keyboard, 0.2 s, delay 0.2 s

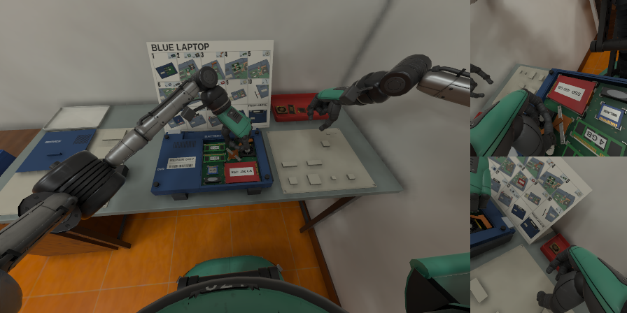R 261 348 396, -1 100 1, -42 -1 91, 21, tips 14 22 124, 15 72 125, 7 44 74, -10 40 66, -22 39 59. L 9 415 342, -1 100 1, -90 -1 44, 0, tips 18 -40 106, 20 -50 107, 7 -45 63, -10 -43 56, -22 -42 51. Base. Head -6 46. Camera 452, 1 80 60, 100 -1 0

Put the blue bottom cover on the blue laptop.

L> a3 r15 thumb -1 1 1 index 0 -1 1 middle 0 0 2 ring 0 1 2
